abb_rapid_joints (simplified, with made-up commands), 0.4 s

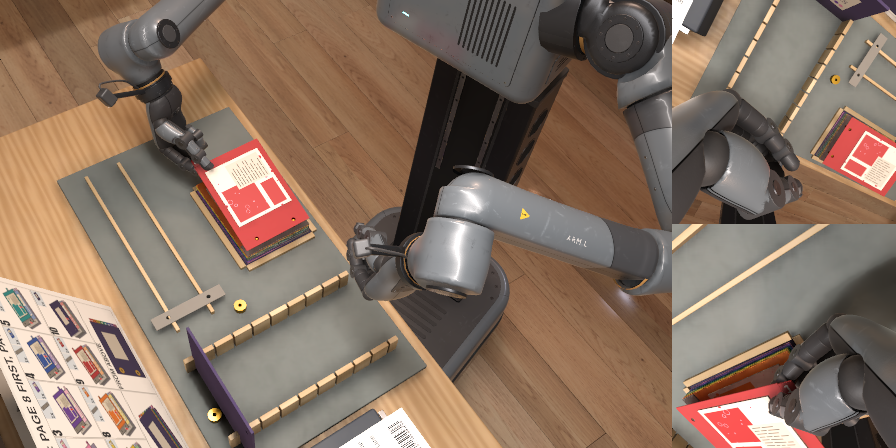R joints -15 46 2 118 82 -88 103, 391 -257 86, -6 96 -28, 3 -28 -96, 0, tips 17 42 123, 24 54 124, 6 53 124, -14 42 57. L joints 30 57 -23 125 99 -91 111, 432 85 257, -50 -79 -36, -34 -20 92, 5, tips 17 -36 124, 24 -58 124, 6 -58 124, -14 -58 121. Torso joints 730. Camera 903 357 1091, -47 -31 -83, -63 77 6
T_ROB_R: MoveAbsJ [-14.6,46.4,1.9,118.0,82.2,-88.5,102.7], v10, fine, tool0;
T_ROB_R: g_MoveTo 0.0;
T_ROB_R: Set_thumb [16.7,42.2,122.9];
T_ROB_R: Set_index [24.1,54.2,124.2];
T_ROB_R: Set_middle [5.6,52.7,124.3];
T_ROB_R: Set_ring [-13.5,42.4,57.0];
T_ROB_L: MoveAbsJ [29.8,57.3,-23.3,124.6,98.9,-91.4,111.2], v10, fine, tool0;
T_ROB_L: g_MoveTo 5.4;
T_ROB_L: Set_thumb [16.7,-35.8,123.6];
T_ROB_L: Set_index [24.5,-57.6,124.3];
T_ROB_L: Set_middle [5.6,-57.9,124.5];
T_ROB_L: Set_ring [-13.5,-57.9,121.3];
Set_torso [730.3];

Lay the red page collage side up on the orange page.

T_ROB_R: MoveAbsJ [-14.4,46.1,1.4,117.3,81.9,-88.1,102.2], v20, fine, tool0;
T_ROB_R: Set_thumb [21.7,73.3,106.3];
T_ROB_R: Set_index [23.1,38.1,116.9];
T_ROB_R: Set_middle [5.6,37.1,115.1];
T_ROB_R: Set_ring [-13.3,41.6,57.4];
T_ROB_L: Set_thumb [17.3,-36.4,123.2];
T_ROB_L: Set_index [24.3,-57.0,124.5];
T_ROB_L: Set_middle [5.6,-58.0,124.5];
T_ROB_L: Set_ring [-13.9,-57.8,121.3];
